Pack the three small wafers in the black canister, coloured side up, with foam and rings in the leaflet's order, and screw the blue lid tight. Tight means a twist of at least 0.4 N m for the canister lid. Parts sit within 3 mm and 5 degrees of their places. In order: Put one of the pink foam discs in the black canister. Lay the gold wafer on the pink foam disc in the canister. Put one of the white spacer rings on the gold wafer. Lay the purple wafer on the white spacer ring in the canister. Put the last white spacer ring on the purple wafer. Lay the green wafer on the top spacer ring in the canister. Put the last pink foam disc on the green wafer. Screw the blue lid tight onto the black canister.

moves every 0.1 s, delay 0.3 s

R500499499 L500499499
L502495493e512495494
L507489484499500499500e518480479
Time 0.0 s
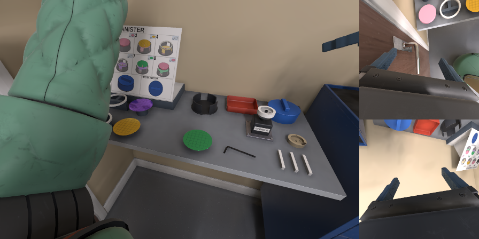C539 R606523356477552582404503471110e683574240 L375540326498585553576536446110e473467369 E533538

L513482473498500497500e526462459
R500498497 L517477463498500497500e533450439
L521474456498500496500e539447424
L523474453497500496500e543453416
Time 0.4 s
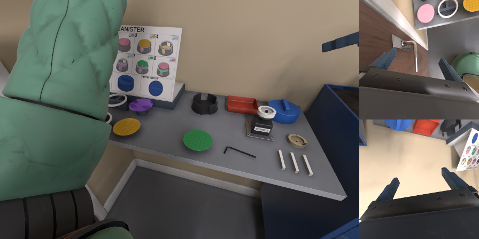C539 R606523356477552582404503471110e683574239 L378537320499586552577533446110e476458359 E533538

L525475451497499496500e540468429
L526477451498499495500e532483452
L526480453499500495500e524494472
L525482457499500495500
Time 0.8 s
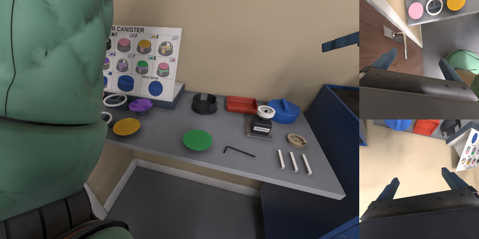C538 R606523357477552582404503471110e683575241 L387527302503587550579528445110e489437326 E533538

L522485463500500495500
L517490472
L510494482500500498500
L503497493
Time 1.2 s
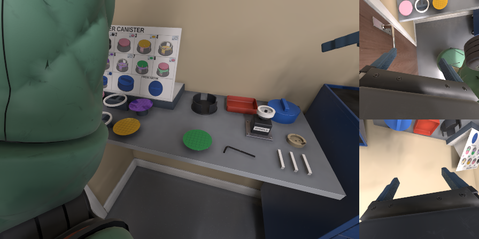C539 R606523357477552582404503471110e683575241 L397519284508587549581523446110e495433313 E533538

hold
hold
hold
hold
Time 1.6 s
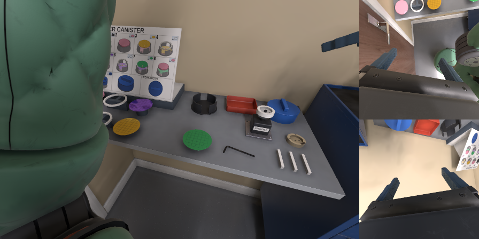C538 R606523357477552582404503471110e682575241 L400518280510586550581522446110e497432310 E533538

hold
L497499499
L497499499
hold
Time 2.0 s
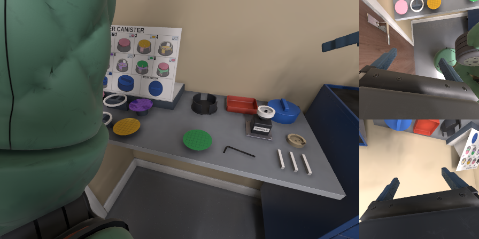C538 R606523357477552582404503471110e683575241 L400518280510586549581522446110e497432310 E533538

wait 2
R499497499 L498499499
R499495499e500499500 L498496499e504500507
R498491500e499495500 L498492500e504496508
R498487500e499490500 L498489500e505492507
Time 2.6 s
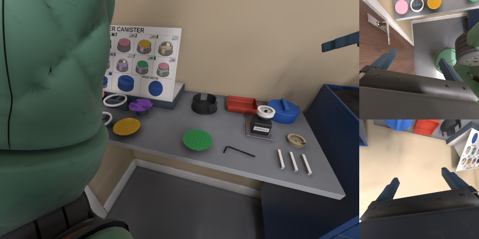C538 R606523357477552582404503471110e683574241 L400518280510586549581522446110e497432310 E533538

R498484500e500488500 L498486500e506489505
R499480499e500484500 L499481499e506485505
R498476499e499480501 L499477499e506482505
R498474499e499478501 L498475499e507482505
